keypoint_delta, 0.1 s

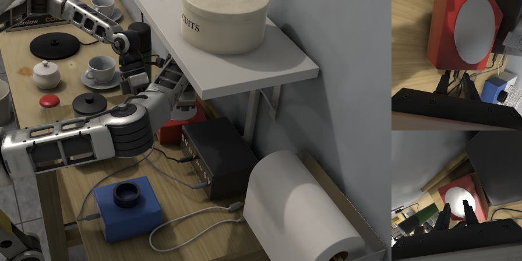R 22 841 1122, 3 88 48, 8 48 -87, 30. L -78 909 1127, 30 81 -50, 23 -57 -79, 29. Camera 954, 4 64 77, 100 -6 0

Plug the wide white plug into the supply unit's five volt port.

R484493452505511487513504485 L491477502501500500501500500
